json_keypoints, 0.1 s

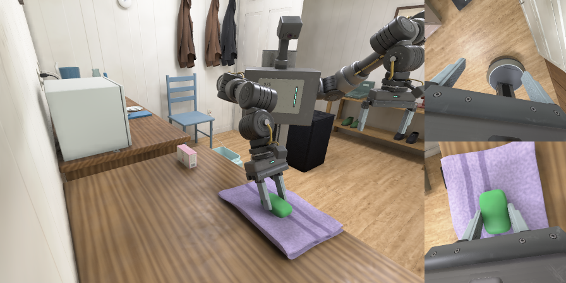R 776 -55 855, 35 32 -88, 67 -75 0, 47. L 526 280 997, 0 0 -100, 0 -100 0, 110. Camera 1284 -142 1238, -91 -15 -40, -17 99 1
{"right": {"points": [734.5, -92.7, 961.3, 754.0, -29.8, 855.6, 798.9, -79.8, 855.4]}, "left": {"points": [526.3, 279.6, 1117.2, 526.3, 214.6, 997.2, 526.2, 344.6, 997.1]}}

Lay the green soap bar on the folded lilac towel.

{"right": {"points": [734.7, -92.6, 961.2, 744.5, -18.8, 855.5, 808.7, -90.4, 855.2]}, "left": {"points": [526.3, 279.4, 1117.3, 526.3, 214.4, 997.3, 526.2, 344.4, 997.3]}}
